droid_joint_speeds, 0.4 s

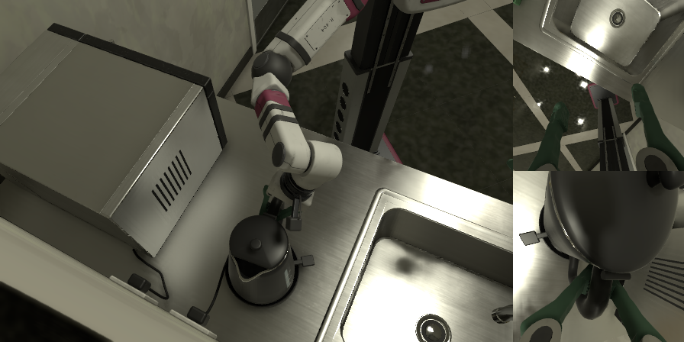R joints 19 62 79 -151 100 -153, 404 -556 168, -2 -51 -86, -61 -68 41, 3. L joints 87 -6 36 -164 115 -149, 523 -60 316, 0 0 -100, 0 -100 0, 100. Torso joints 926. Camera 721 -619 962, -48 8 -88, 30 95 -8

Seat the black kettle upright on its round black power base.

[0.04, 0.04, -0.16, 0.11, -0.07, -0.09, 1.00, 0.00, 0.00, 0.00, 0.00, 0.00, 0.00, 0.00, 0.000]
